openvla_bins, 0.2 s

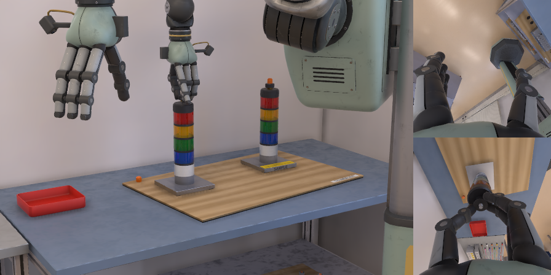R -70 -116 1863, 0 97 23, 49 20 -85, 17, tips 0 -20 144, 23 11 146, 0 15 147, -23 85 143. L -169 -60 1086, 1 97 24, 40 -22 89, 126, tips 0 76 145, 23 -74 147, 0 -74 147, -23 -74 147. Base. Camera 608, 0 -97 -24

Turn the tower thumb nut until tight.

127 127 130 130 214 149 3 128 128 128 128 128 128 128 128 128 128 128 128 128 128 128 128 128 128 255 128 128 128 128 128 128 128 128 128 128 128 128 128 128 128
